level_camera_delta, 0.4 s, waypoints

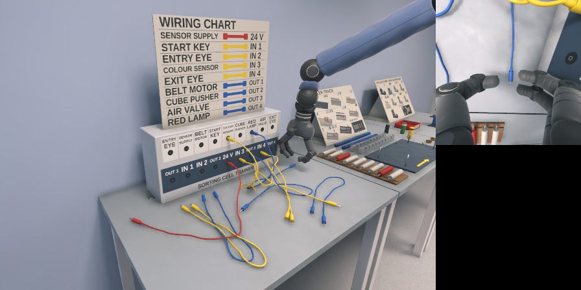R 319 444 999, -7 99 8, -65 -10 75, 32, tips 0 -28 159, 15 26 160, -15 27 160. Base. Camera 493, 0 36 93, 100 1 0

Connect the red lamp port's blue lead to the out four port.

R483542502503498503485t500507500i500491500m500491500 B500500500
